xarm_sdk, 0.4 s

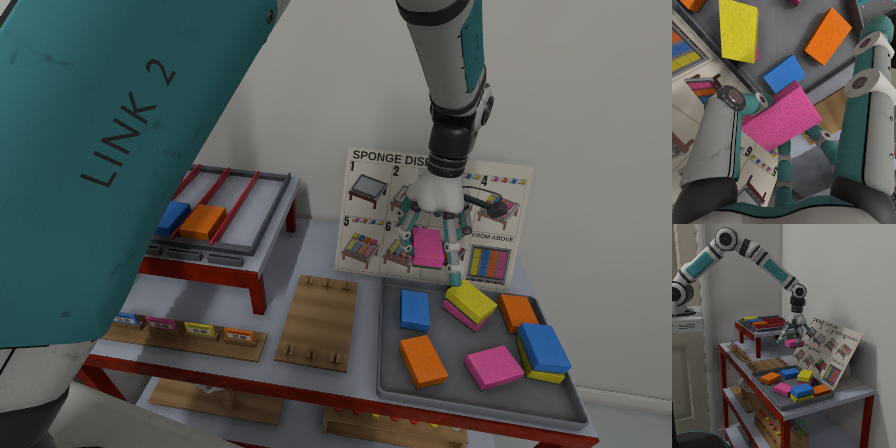R 594 -205 193, -8 -2 -100, -16 99 -1, 53, tips 0 -34 147, 106 -35 135, 21 28 147, -20 28 146, -106 -35 135. Base. Camera 99 -156 596, 76 20 -62, 29 -96 5
arm.set_servo_cartesian([594.2, -204.6, 193.3, -179.6, -5.0, -170.7])
arm.set_gripper_position(287)
arm.move_thumb(0.0, -34.5, 146.6)
arm.move_index(106.2, -34.8, 135.1)
arm.move_middle(20.8, 28.2, 146.8)
arm.move_ring(-20.0, 28.1, 146.3)
arm.move_little(-106.1, -34.6, 134.7)
base.move(0.0, 0.0, 0.0)

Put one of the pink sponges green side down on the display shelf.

arm.set_servo_cartesian([582.3, -132.5, 213.1, -180.0, -5.1, -170.6])
arm.set_gripper_position(271)
arm.move_thumb(0.0, -32.5, 146.4)
arm.move_index(109.2, -35.8, 132.1)
arm.move_middle(20.8, 27.2, 146.8)
arm.move_ring(-19.2, 27.1, 146.1)
arm.move_little(-108.3, -35.7, 132.8)
base.move(0.1, 0.1, 0.0)
